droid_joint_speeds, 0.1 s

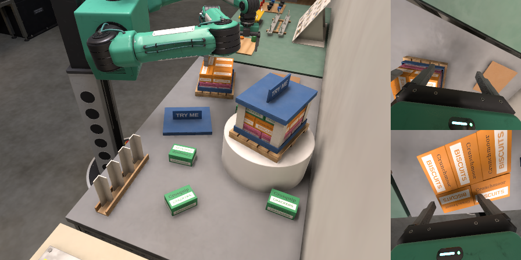R joints 99 3 -97 103 -83 81 -67, 428 117 126, -1 0 -100, -24 -97 0, 106. L joints 96 41 -94 100 94 -89 -37, 601 197 145, 0 1 -100, 100 -10 0, 103. Torso joints 591. Base. Camera 415 -1155 778, -3 75 -66, 100 4 0

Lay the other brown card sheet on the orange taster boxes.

[0.10, 0.01, 0.11, -0.01, 0.13, 0.09, 0.02, 0.04, 0.00, 0.00, 0.00, 0.00, 0.00, 0.00, 0.00, 0.06, 0.000, 0.000, 0.000, 0.00]
